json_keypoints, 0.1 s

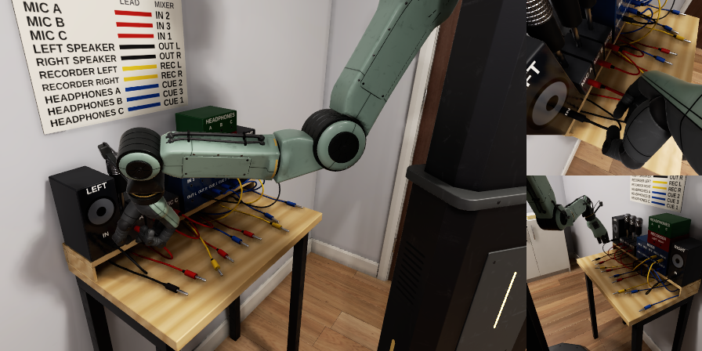R 199 570 112, 5 55 -83, 59 -69 -42, 5, tips 22 39 129, 24 74 131, 8 52 90, -13 48 80. Base. Camera -464 469 539, 88 -25 -39, -27 -96 2
{"arm": {"points": [193.2, 504.1, 212.4, 191.5, 578.7, 117.6, 206.4, 561.5, 107.1], "thumb": [22.1, 39.0, 129.1], "index": [23.7, 73.8, 130.5], "middle": [7.7, 52.5, 89.8], "ring": [-13.5, 48.0, 79.7]}, "base": [0.0, 0.0, 0.000]}

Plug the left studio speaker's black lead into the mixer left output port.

{"arm": {"points": [188.7, 485.7, 220.4, 165.5, 552.9, 123.0, 184.2, 539.6, 112.6], "thumb": [21.9, 39.1, 129.1], "index": [23.4, 73.4, 130.3], "middle": [7.4, 52.1, 89.4], "ring": [-13.5, 48.0, 79.8]}, "base": [0.1, 0.0, 0.000]}
